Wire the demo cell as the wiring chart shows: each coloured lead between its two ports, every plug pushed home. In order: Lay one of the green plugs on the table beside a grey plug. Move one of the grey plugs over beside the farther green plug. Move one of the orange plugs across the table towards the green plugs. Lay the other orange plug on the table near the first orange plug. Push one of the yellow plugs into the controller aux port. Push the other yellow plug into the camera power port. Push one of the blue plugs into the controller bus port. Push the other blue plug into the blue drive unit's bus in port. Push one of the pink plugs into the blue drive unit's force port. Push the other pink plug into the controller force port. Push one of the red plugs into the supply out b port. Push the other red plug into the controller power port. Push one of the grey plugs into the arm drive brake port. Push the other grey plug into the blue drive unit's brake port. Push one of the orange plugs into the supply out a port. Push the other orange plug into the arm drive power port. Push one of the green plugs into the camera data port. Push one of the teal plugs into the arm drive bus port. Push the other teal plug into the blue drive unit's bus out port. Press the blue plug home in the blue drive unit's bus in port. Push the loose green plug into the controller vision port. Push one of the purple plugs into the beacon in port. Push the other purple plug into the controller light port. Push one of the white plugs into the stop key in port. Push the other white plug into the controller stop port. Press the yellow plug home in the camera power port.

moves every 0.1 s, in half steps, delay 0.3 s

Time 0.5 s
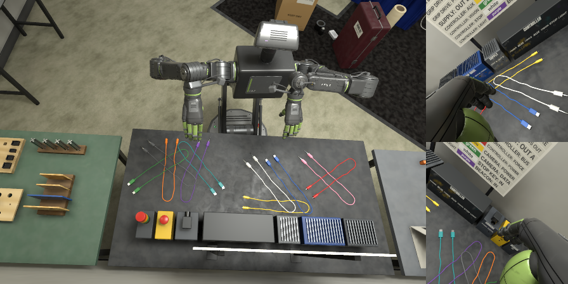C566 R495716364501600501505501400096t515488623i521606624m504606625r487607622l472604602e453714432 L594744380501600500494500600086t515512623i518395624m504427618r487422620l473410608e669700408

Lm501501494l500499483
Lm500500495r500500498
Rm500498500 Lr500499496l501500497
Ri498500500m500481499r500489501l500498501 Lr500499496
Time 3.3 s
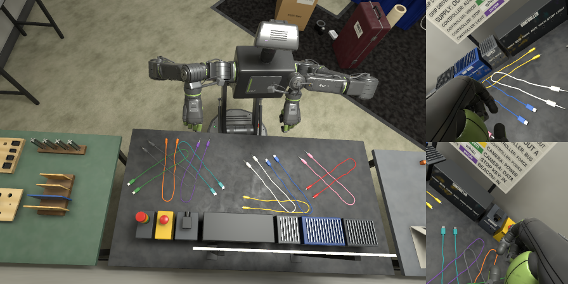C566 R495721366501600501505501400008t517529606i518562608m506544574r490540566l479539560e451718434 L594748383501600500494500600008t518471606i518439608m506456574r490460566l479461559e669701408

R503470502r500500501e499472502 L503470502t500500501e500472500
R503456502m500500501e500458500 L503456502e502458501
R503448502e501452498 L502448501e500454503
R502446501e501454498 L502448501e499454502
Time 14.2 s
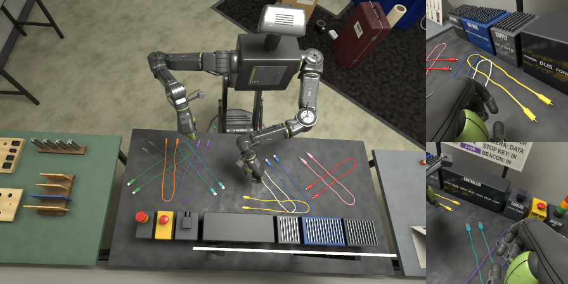C566 R494757374537593500499500400004t517533606i518561608m506544574r490540566l479539559e444740464 L562791328483593466410500544004t518467607i518439608m506456574r490460566l479461559e616734385

B502464482
B503459480
B503455477
B503451475
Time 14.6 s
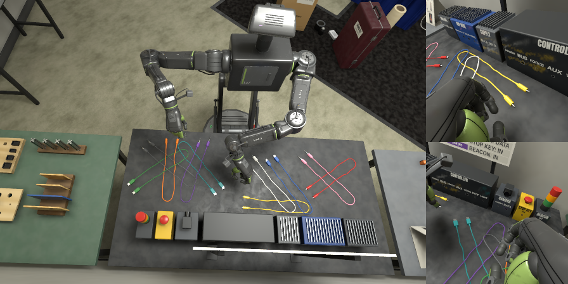C566 R478757376537593498495500400004t517533606i518561608m506544574r490540566l479539559e435740467 L545791327482593467412500548004t518467607i518439608m506456574r490460566l479461559e603734382

B503447473
B504445472
B504444472
B504443471
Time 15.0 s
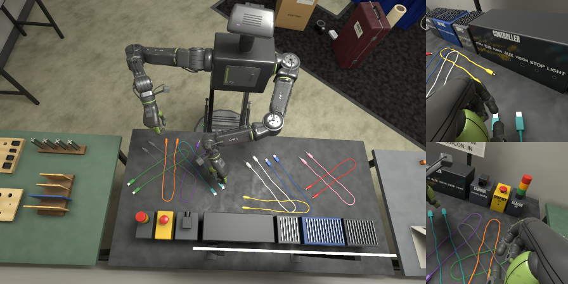C566 R452757381537593496487500401004t517533606i518561608m506544574r490540566l479539559e416740475 L515791328480593468416500554004t518467607i518439608m506456574r490460566l479461559e578734378

B504442471
B503443472
B503445473
B503448474
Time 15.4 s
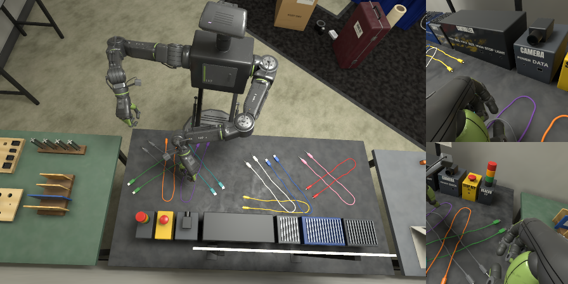C566 R420757390537593492479500402004t517533606i518561608m506544574r490540566l479539559e392740486 L478791331477593470421500561004t518467607i518439608m506456574r490460566l479461559e547734376

B503452475
B503456477
B503461480
B503466483
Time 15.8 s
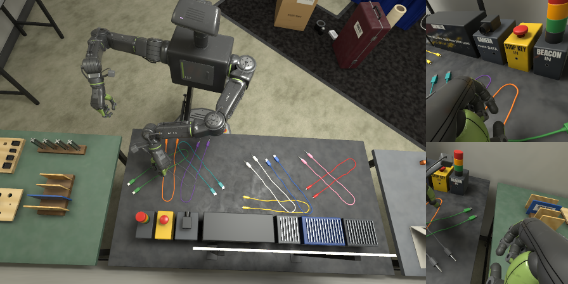C566 R394757400536593490472500404004t517533606i518561608m506544574r490540566l479539559e370740499 L447791337475593472426500567004t518467607i518439608m506456574r490460566l479461559e515734376

B502471486
B502478489
B501485492
B501492495
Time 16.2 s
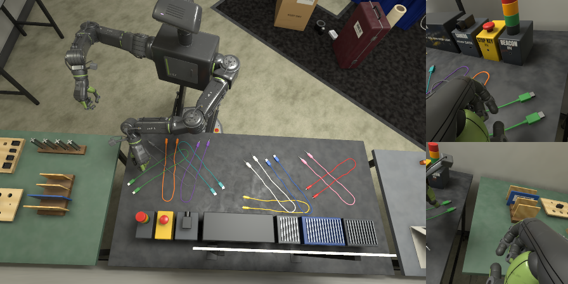C566 R371757410535593487465500406004t517533606i518561608m506544574r490540566l479539559e355739509 L420791343473593474430500572004t518467607i518439608m506456574r490460566l479461559e493734378

hold
hold
hold
hold
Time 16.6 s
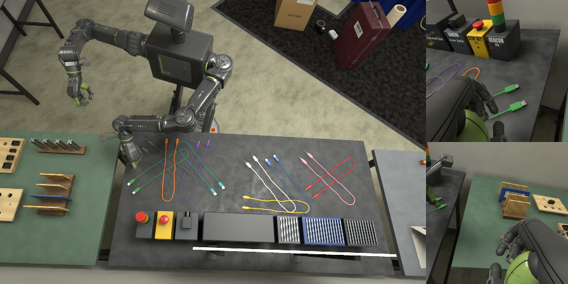C566 R364757414535593487463500407004t517533606i518561608m506544574r490540566l479539559e349739514 L412791346473593474432500573004t518467607i518439608m506456574r490460566l479461559e483734379

hold
L504514488e500518503
L511530473e506536502
L515544464e506550505
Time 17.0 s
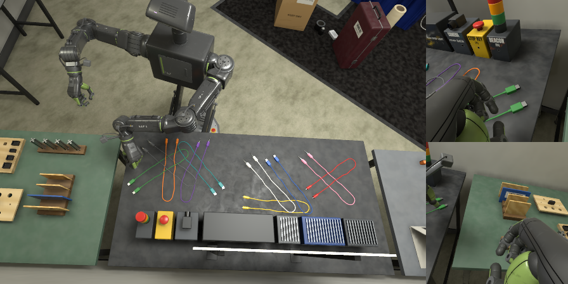C566 R364757413535593487464500407004t517533606i518561608m506544574r490540566l479539559e349740514 L412791346472593474432500573004t518467607i518439608m506456574r490460566l479461559e483734379

L515550461500498500500e506560512
R504496501 L514552463e499552514
L512552469
L509546479
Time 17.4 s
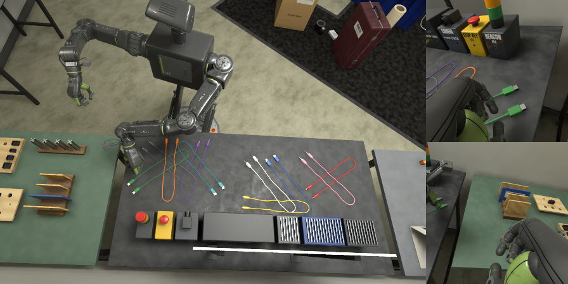C566 R364757413535593487464500407004t517533606i518561608m506544574r490540566l479539559e349739514 L414799340473593474432500573004t518467607i518439608m506456574r490460566l479461559e484741380

L506542492
L504534498
L502524501
L502512501
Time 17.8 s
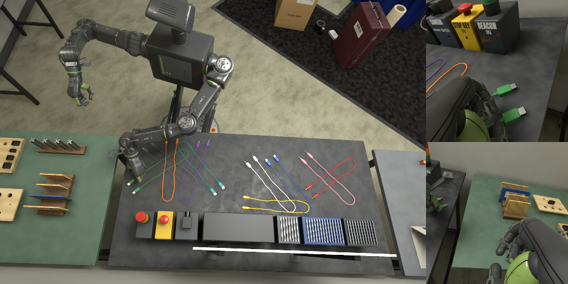C566 R364757413535593487464500407004t517533606i518561608m506544574r490540566l479539559e349740514 L416810334473593474431500573004t518467607i518439608m506456574r490460566l479461559e484750382

L503502502500498500500
hold
hold
L503500500
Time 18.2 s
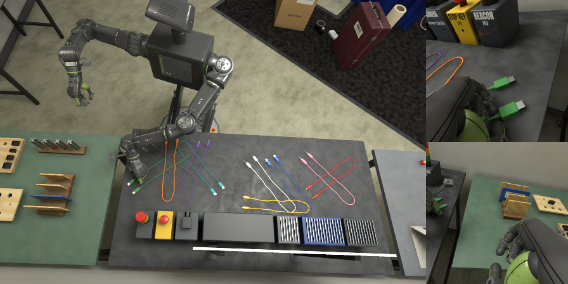C566 R364757413535593487464500407004t517533606i518561608m506544574r490540566l479539559e349740514 L416815333473593474431500573004t518467606i518439608m506456574r490460566l479461559e483753384

L503502500
hold
hold
hold
Lt500495500i500505500
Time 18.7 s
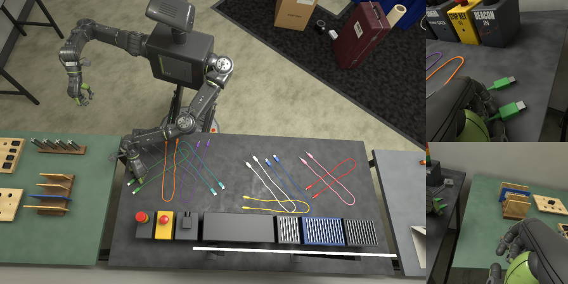C566 R364757413535593487464500407004t517533606i518561608m506544574r490540566l479539559e349740514 L416815333473593474431500572004t518467606i518440608m506456574r490460566l479461559e482753385

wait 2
Li501505500
Lt500503500i500501500
Lt500499498i501504498m500500499r500499499l500500499
Lt500494496i501507496m500500497r500500497l501500497
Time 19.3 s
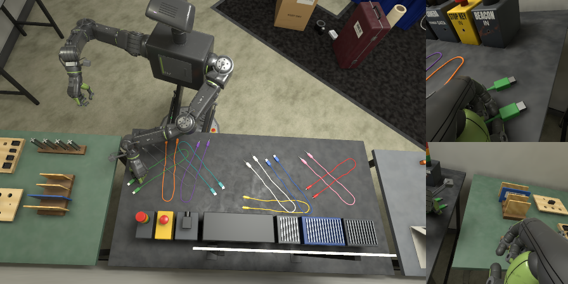C566 R364757413535593487464500407004t517533606i518561608m506544574r490540566l479539559e349740514 L416815333473593474431500572000t518463606i519443608m506456574r490460566l479461559e482753385

Lt501491496i502509496
L502496504m500500497r500500497
L502488504m500500497r500500497l501500498
L502470501t500494498i499505498m500500497r500500497l500500498
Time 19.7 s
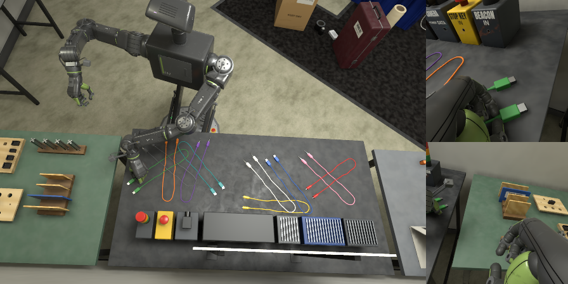C566 R364757413535593487464500407004t517533606i518561608m506544574r490540566l479539559e349740514 L416815333473593474431500572000t518463605i519446607m506456573r490460565l479461558e482753385

L503452502500502500500t500496499i498503499m500500497r500500497l500500498
L503438512500512500500m500500497r500500497l500500498
L503428525500526500500i500504498m500500497l500499498e545464464
L506428548500536500500t501495497i501505497m500500497r500499498e555464462
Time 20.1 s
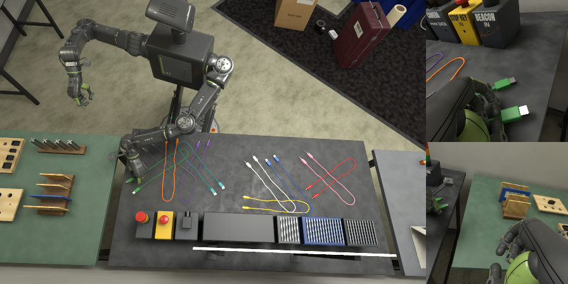C566 R364757413535593487464500407004t517533606i518561608m506544574r490540566l479539559e349740514 L416813334473593474431500572000t518463606i521447607m506456569r490460561l479461555e483752384

L506436573500544500500t501494497i501506497l500499498e557468466
L508452595500548500500t501493496i501507496m500499498r500499498e551478474
L506470606500550500500t501492496r499499499l500499499e542488482
L506486613500550500500t501491495i501508495r499499499l500499499e531498489
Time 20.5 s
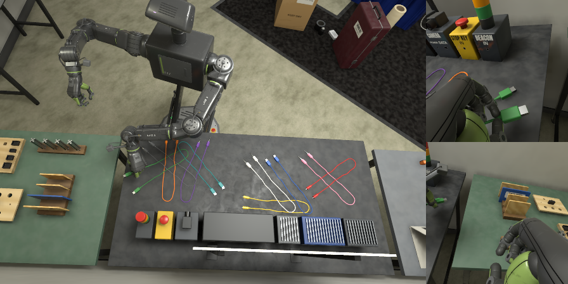C566 R364757413535593487464500407004t517533606i518561608m506544574r490540566l479539559e349739514 L416799339469593479444500583000t517463606i519447608m506456565r490460559l479460553e492745377

L506496613500548500500t501490495i501509495r499499499e523500493
L505508611501550498500r500499499e515504497
L504520609503550500500r500498499e511508499
L505538601502548501500t502491496i499507496e512520501
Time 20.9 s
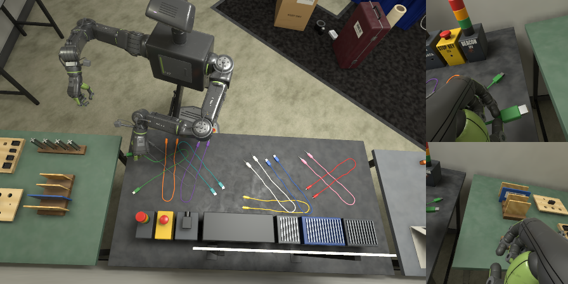C566 R364757413535593487464500407004t517533606i518561608m506544574r490540566l479539559e349740514 L417792362464593490477501597000t517463606i519447608m506455563r490459557l478459551e502742372

L506556583500546500500t502494497i498504497m500500499e512528504
L505568562500540500500t502495498i498504498e511532506
L503568535500530500500i499505497e515530504
L503560515502520501500t502494497i500506497e511526506
